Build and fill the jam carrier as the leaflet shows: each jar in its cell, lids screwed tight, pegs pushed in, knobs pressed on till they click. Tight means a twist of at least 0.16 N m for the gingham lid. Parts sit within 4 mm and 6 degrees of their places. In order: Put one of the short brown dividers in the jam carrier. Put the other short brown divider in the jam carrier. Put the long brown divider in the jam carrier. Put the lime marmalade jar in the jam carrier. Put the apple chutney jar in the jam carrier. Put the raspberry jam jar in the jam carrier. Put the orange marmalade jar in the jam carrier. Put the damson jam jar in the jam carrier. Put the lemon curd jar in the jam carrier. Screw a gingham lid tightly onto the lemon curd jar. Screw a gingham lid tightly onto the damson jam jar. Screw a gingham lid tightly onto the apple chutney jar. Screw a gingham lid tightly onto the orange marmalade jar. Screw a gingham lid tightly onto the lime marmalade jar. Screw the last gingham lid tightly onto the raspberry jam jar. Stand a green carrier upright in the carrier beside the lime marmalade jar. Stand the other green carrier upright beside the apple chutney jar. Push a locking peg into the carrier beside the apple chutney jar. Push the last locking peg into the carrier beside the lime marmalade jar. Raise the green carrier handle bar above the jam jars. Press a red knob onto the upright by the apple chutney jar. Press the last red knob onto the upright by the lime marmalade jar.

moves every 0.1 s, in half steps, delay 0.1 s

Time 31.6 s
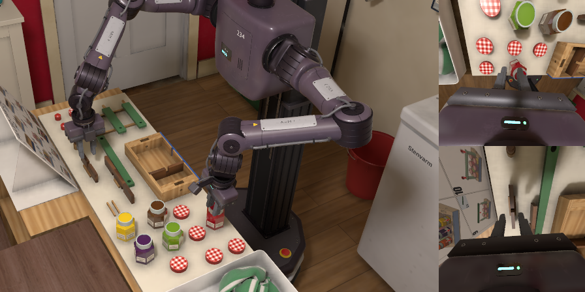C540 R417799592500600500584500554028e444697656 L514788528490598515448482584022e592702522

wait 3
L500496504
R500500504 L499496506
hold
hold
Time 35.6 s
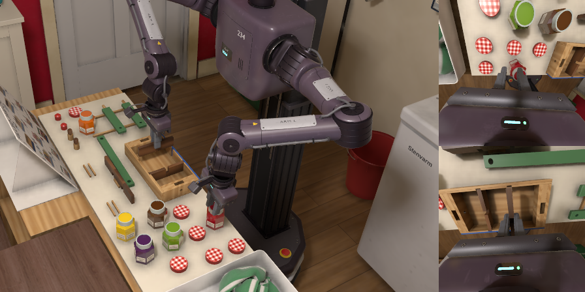C540 R469796603499600500447499585009e447681659 L514788529491598515448482584022e592702522

R501504503500500500500
hold
hold
hold
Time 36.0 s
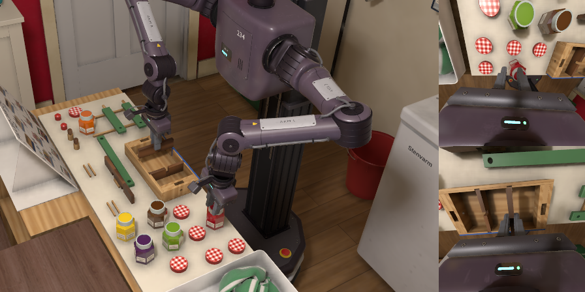C540 R469797603499600500447499585009e447682659 L514788529491598515448482584022e592702522

hold
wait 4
R502498504504500493500
R505498503507498485500
R503502502506498487500
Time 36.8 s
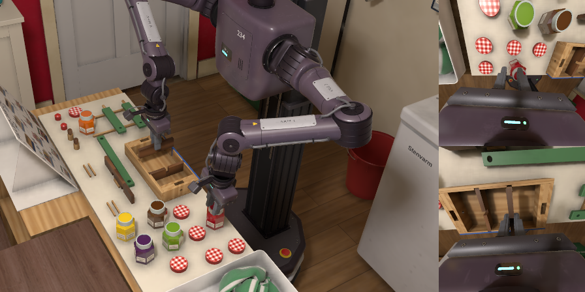C540 R470797603505600503446500584009e447683659 L514788529491598515448482584022e592702522

R501504503503500495500
hold
R502500504
hold
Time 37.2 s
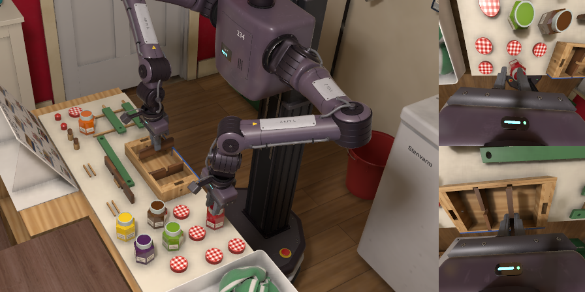C540 R469797603507600505446500584009e446684659 L514788529491598515448482584022e592702522

R501500503
hold
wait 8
R501502503499500502500
R501504503498500503500
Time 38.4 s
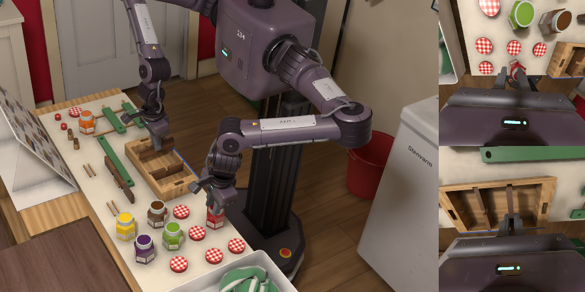C540 R470798603507600504446500584009e446684659 L514788529491598515448482584022e592702522

R501508503
R501510503
R501510503
R501510503
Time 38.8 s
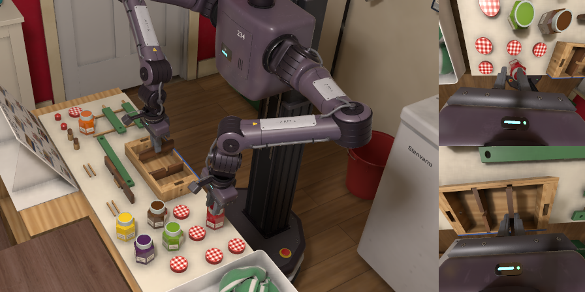C540 R470800604506600504446500584009e446685658 L514788529491598515448482584022e592702522

R501512503
R501514503
R501514503
R501514503
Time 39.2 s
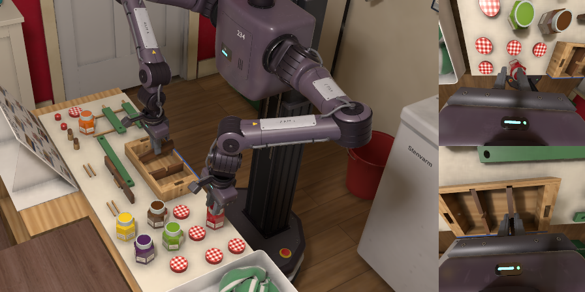C540 R469802603506600504446500584010e446686657 L514788529490598515448482584022e592702522

R501516503
R501518503
R500518504
R499496502
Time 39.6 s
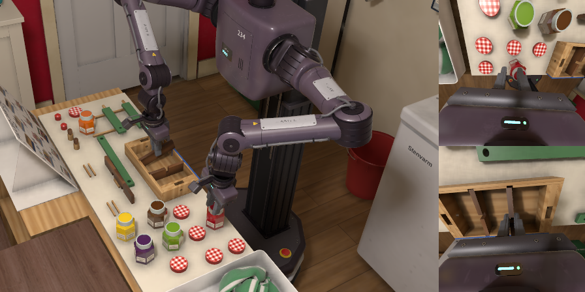C540 R470803603506600504446500584010e446688657 L514788529490598515448482584022e592702522

hold
hold
hold
hold
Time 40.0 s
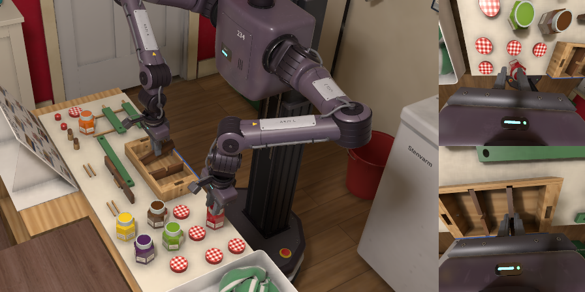C540 R470803603506600504446500584009e446687657 L514788529491598515448482584022e592702522

hold
R499488502
R500478504
R501474505
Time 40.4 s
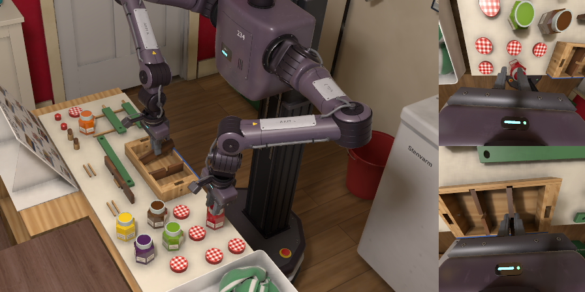C540 R469801603505600504446500584009e446687657 L514788529491598515448482584022e592702522

R502478504
R501486503
R500492500
R502496501
